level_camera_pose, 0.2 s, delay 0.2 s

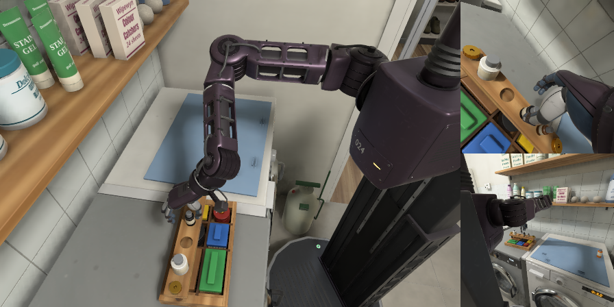R -117 614 374, -1 100 1, -100 -1 -10, 49, tips 13 9 105, 20 70 105, 5 70 105, -8 34 56, -17 33 50. Base. Camera 1603, 0 72 69, 100 1 0
R471653344499600501400499490049t500500500i500500500m500500500r500500500l500500500 B500500500

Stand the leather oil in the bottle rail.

R472654370500600501400500498048i499500500
